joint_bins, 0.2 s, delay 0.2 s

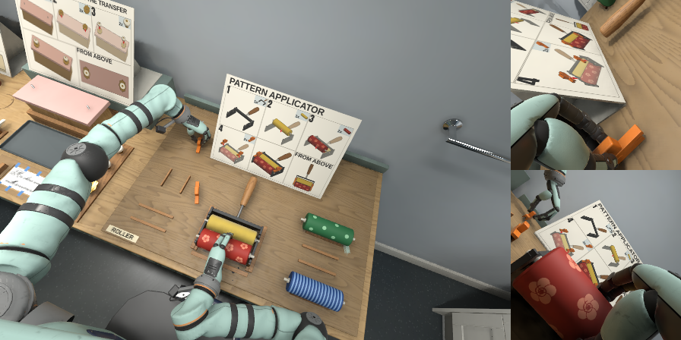R joints 44 20 -83 130 19 -147 131, 355 -8 64, 59 -6 -80, 80 10 59, 50, tips 13 8 104, 17 70 105, 4 71 105. L joints 77 40 -63 33 140 -80 -53, 655 242 45, 0 0 -100, -31 95 0, 10, tips 13 -26 105, 17 -48 106, 4 -48 106. Torso joints 230. Base. Camera 225 -77 793, 48 11 -87, 39 -91 11

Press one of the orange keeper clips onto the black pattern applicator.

127 133 125 128 118 140 135 112 127 129 129 128 128 128 128 128 128 133 136 128 139 129 124 139 0 129 120 127 128 132 127 128 130 127 128 128 128 128
